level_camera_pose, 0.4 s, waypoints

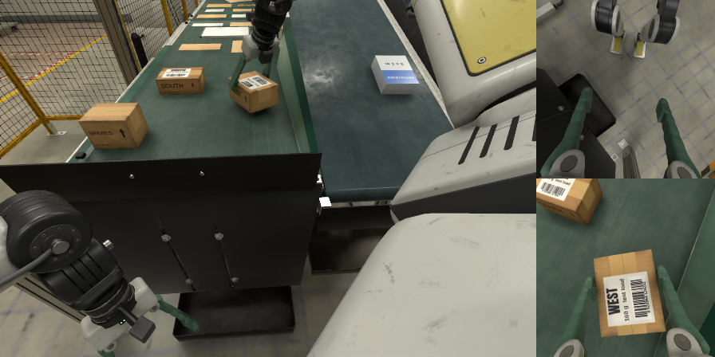R -62 322 808, -29 88 39, 82 1 58, 115. L -202 563 101, 29 92 -25, -66 0 -75, 124. Camera 1211, 0 69 72, 100 0 0
R485580452471588539582501558115 L449641275529592475434500425124

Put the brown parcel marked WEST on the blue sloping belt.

R488567449475586545586499551110
